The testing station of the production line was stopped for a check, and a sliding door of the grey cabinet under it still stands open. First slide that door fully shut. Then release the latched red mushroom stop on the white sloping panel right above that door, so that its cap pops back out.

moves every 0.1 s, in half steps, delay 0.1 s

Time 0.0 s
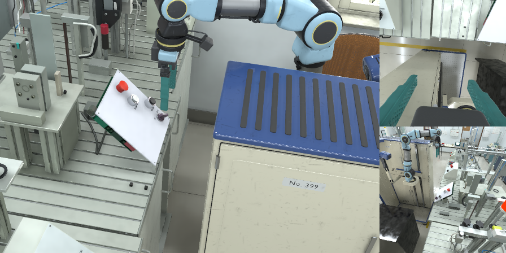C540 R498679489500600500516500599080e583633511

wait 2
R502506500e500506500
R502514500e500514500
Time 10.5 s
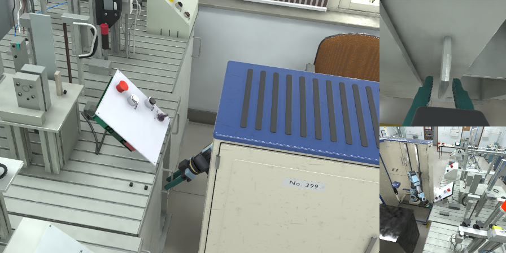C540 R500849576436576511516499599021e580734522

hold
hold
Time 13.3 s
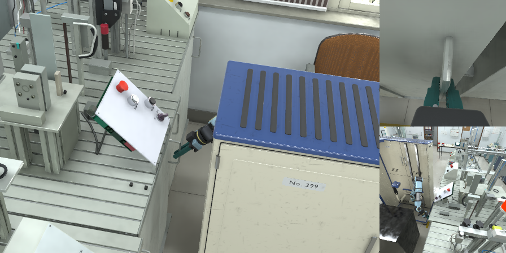C540 R508849620436576510515499599009e555744542

R506500530
R504500524
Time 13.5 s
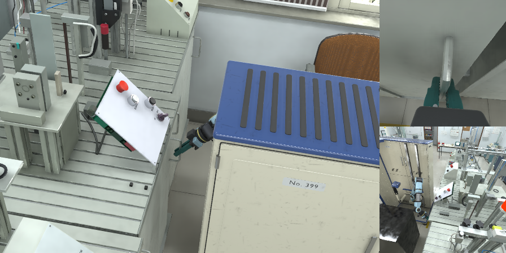C540 R508849622436576510515499599009e554745544

R504500520
R502500512
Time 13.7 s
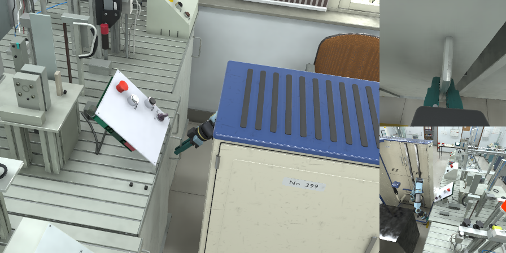C540 R508849624436576511516499599009e553746546

hold
hold
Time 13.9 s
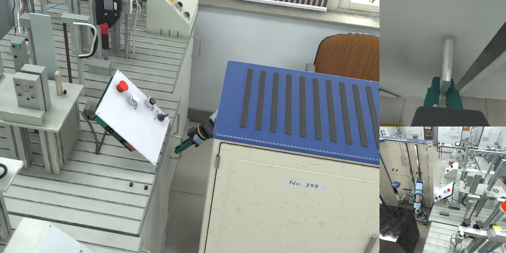C540 R508849624436576511516499599009e553746546

hold
R502500504
R502500508
R502500508
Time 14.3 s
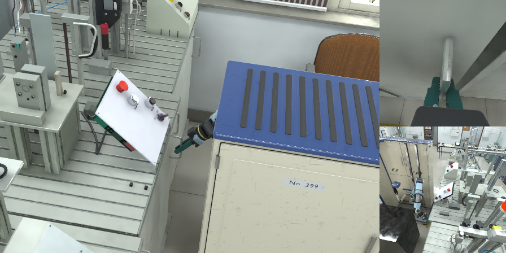C540 R508849625436576511516499599009e553746546

R502500508
R502500508
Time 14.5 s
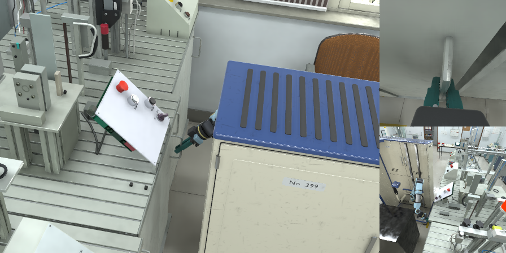C540 R509849625436576511516499599009e553746547

R502500510
R502500510
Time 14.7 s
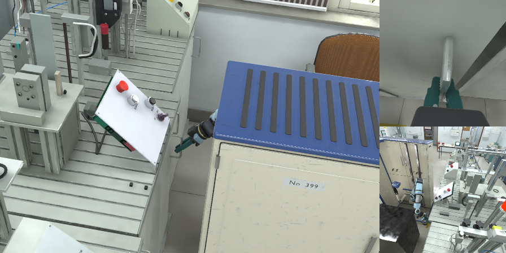C540 R509849626436576511516499599009e552747547

R502500508
R502500508
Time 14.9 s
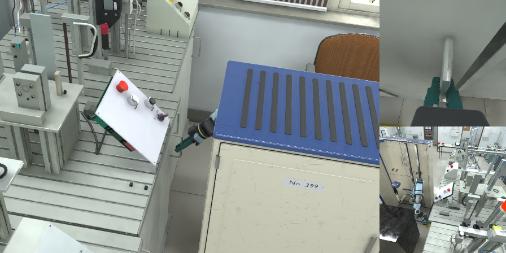C540 R509849627436576511516499599009e552747548

R502500510
R502500510
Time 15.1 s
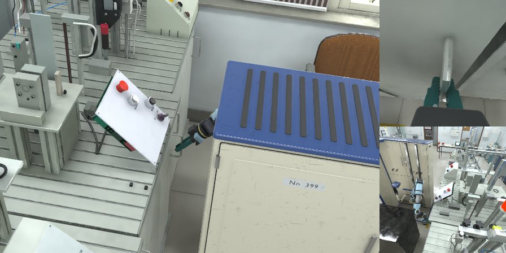C540 R509849628436576511516499599009e552747548

R502500508
R502500508
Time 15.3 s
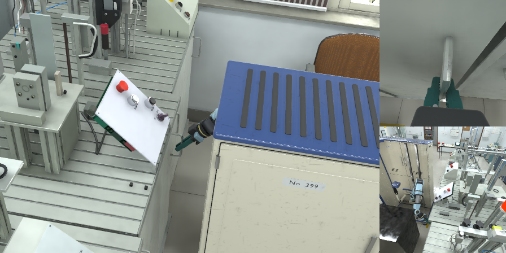C540 R509849629436576511516499599009e552748549

R502500510e490506504
R502500510
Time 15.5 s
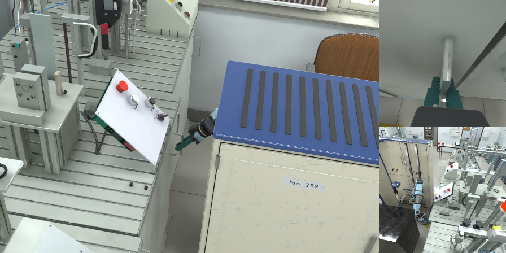C540 R509849629436576511516499599009e551748549

R502500510
R502500510
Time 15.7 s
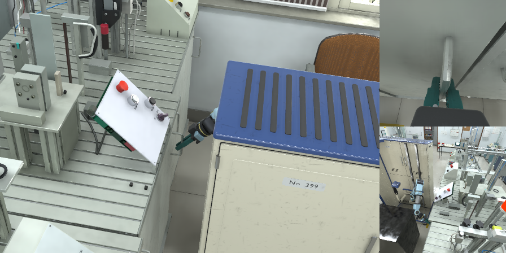C540 R509849630436576511516499599009e551749550

R502500508
R502500508
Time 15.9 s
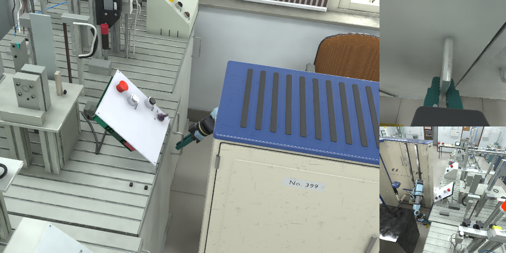C540 R509849631436576511516499599009e550749550

R502500508
R502500510
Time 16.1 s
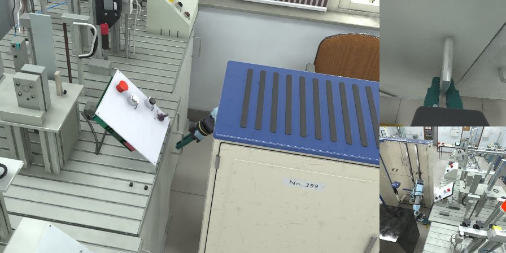C540 R510849632436576511516499599009e550749551

R502500510
R502500508
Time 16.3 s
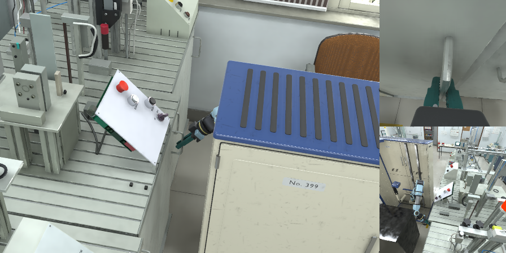C540 R510849633436576511516499599009e550749552

R502500508
R502500508
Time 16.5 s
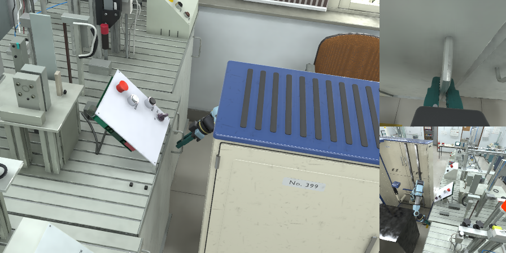C540 R510849633436576511516499599009e550750552

R502500510
R502500510
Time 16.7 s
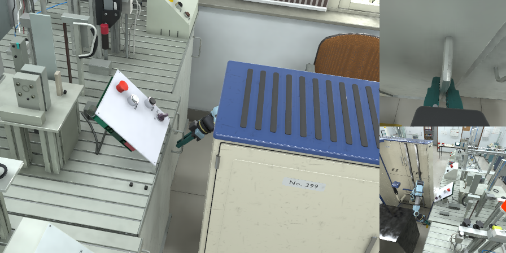C540 R510849634436576511516499599009e550750553

R502500508
R502500508
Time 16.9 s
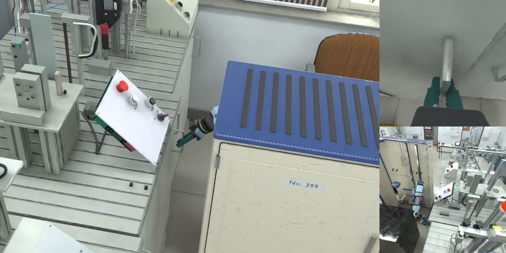C540 R510849635436576511516499599009e550750553

R502500508
R502500510
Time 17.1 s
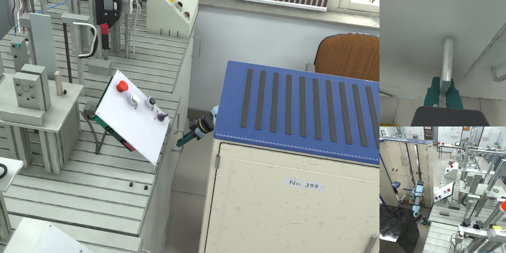C540 R510849635436576511516499599009e549751554

R502500508
hold
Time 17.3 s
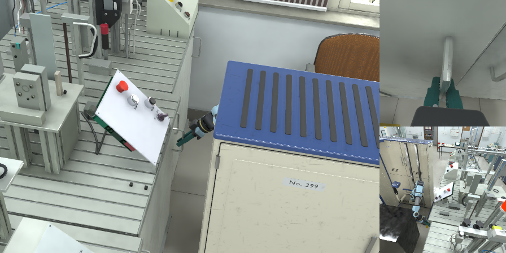C540 R510849636436576511516499599009e549751554

hold
R500500502
R500500504
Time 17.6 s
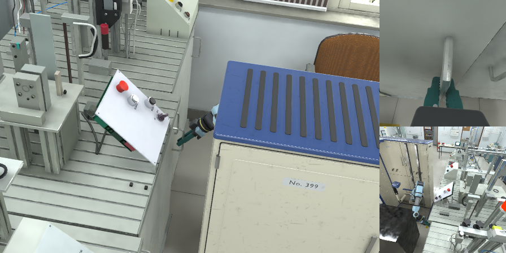C540 R510849637436576511516499599009e549751554

R502500506
R502500506
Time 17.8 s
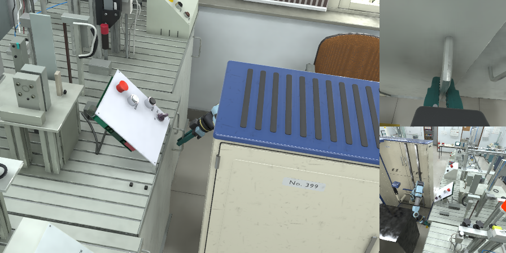C540 R511849637436576511516499599009e549751555

R502500506
R500500506
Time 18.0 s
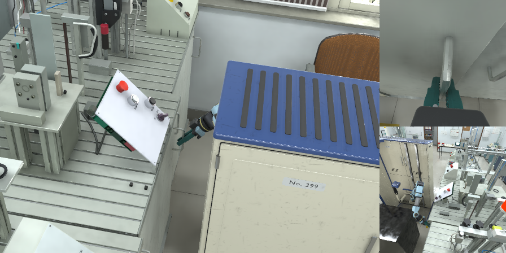C540 R511849637436576511516499599009e549752555

R500500506
R500500506
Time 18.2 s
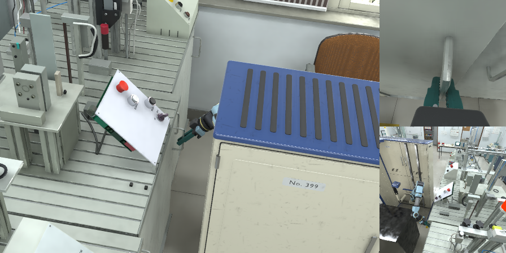C540 R511849638436576511516499599009e549752555

R502500506
R502500508
R502500510
R502500512
R500500500
hold
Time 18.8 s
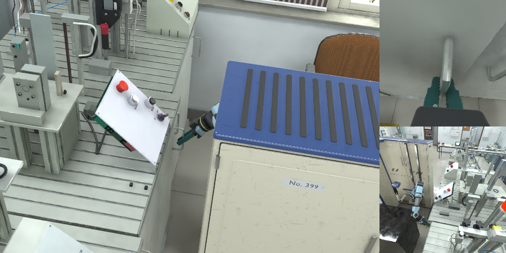C540 R511849638436576511516499599009e549752555

hold
hold
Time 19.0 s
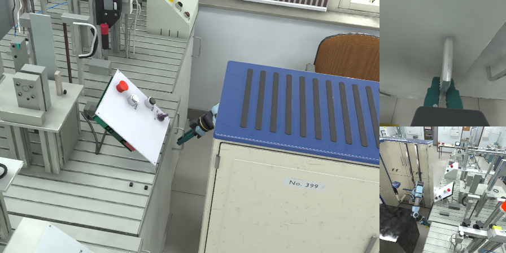C540 R511849638436576511516499599009e549752555

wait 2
R500500500500500500521
hold
